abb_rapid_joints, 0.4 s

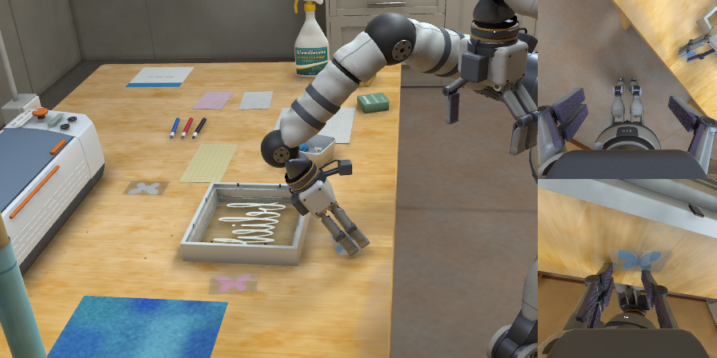R joints 143 4 -16 79 25 -77 2, 396 -250 26, -44 33 -84, -53 -85 -6, 46. L joints 155 10 89 82 131 102 -105, 343 -1 308, 0 0 -100, 0 -100 0, 120. Torso joints 380. Camera 1111 598 773, -47 -74 -48, -82 57 -8
T_ROB_R: MoveAbsJ [142.8,4.0,-16.5,78.7,24.7,-76.9,2.3], vmax, fine, tool0;
T_ROB_R: g_MoveTo 45.7;
T_ROB_L: MoveAbsJ [154.7,10.4,89.0,81.6,131.1,101.7,-104.7], vmax, fine, tool0;
T_ROB_L: g_MoveTo 120.0;
Set_torso [380.4];

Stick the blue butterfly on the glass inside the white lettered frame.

T_ROB_R: MoveAbsJ [143.8,2.6,-17.7,79.9,26.0,-74.4,2.6], vmax, fine, tool0;
T_ROB_R: g_MoveTo 45.6;
T_ROB_L: MoveAbsJ [154.4,10.5,88.8,81.9,131.0,101.4,-104.7], vmax, fine, tool0;
Set_torso [381.6];
